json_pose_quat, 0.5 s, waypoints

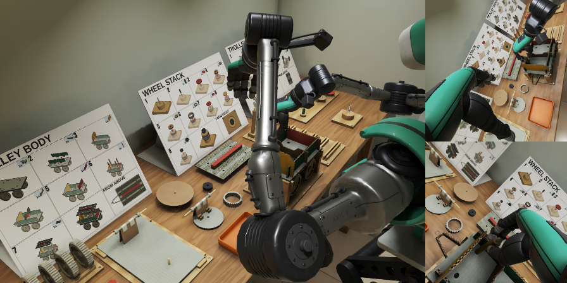R 464 100 181, 1 8 -100, 83 55 5, 5, tips 15 34 124, 25 56 126, 6 53 124, -10 43 58, -21 40 53. L 321 311 414, 0 0 -100, -87 50 0, 96, tips 15 12 123, 21 -106 124, 4 -106 125, -13 -107 122, -28 -104 102. Base. Camera -204 829 812, 66 -51 -55, -61 -79 1
{"right": {"position": [0.464, 0.100, 0.181], "rotation": [0.015, -0.470, -0.882, -0.039], "gripper": 0.005, "thumb": [0.015, 0.034, 0.124], "index": [0.025, 0.056, 0.126], "middle": [0.006, 0.053, 0.124], "ring": [-0.010, 0.043, 0.058], "little": [-0.021, 0.040, 0.053]}, "left": {"position": [0.321, 0.311, 0.414], "rotation": [0.000, -0.500, 0.866, 0.000], "gripper": 0.096, "thumb": [0.015, 0.012, 0.123], "index": [0.021, -0.106, 0.124], "middle": [0.004, -0.106, 0.125], "ring": [-0.013, -0.107, 0.122], "little": [-0.028, -0.104, 0.102]}, "base": [0.000, 0.000, 0.000]}

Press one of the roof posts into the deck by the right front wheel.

{"right": {"position": [0.464, 0.100, 0.176], "gripper": 0.002, "thumb": [0.015, 0.035, 0.124], "index": [0.025, 0.056, 0.125], "middle": [0.006, 0.052, 0.124], "ring": [-0.011, 0.043, 0.057], "little": [-0.020, 0.039, 0.054]}, "left": {"position": [0.321, 0.310, 0.414]}}
